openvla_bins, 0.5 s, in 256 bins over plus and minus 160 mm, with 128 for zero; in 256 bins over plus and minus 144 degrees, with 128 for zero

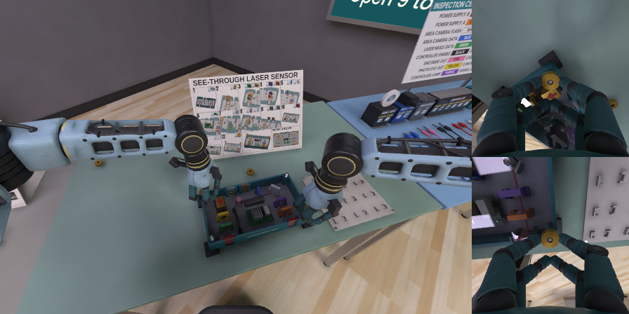R 208 160 505, 2 74 67, 99 -12 11, 22, tips 18 -19 130, 19 19 131, -19 6 127, -19 -6 127. L -80 108 552, 8 70 71, 34 -69 64, 22, tips 19 19 130, 19 -19 131, -19 -6 126, -19 6 126. Base. Head 0 47. Camera 549, 0 -68 -73

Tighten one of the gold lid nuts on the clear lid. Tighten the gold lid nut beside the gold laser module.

126 117 118 135 117 119 84 128 120 129 128 140 130 128 143 132 128 113 132 127 118 117 129 112 119 85 128 137 129 128 116 130 128 113 131 128 143 131 128 128 128 128 128
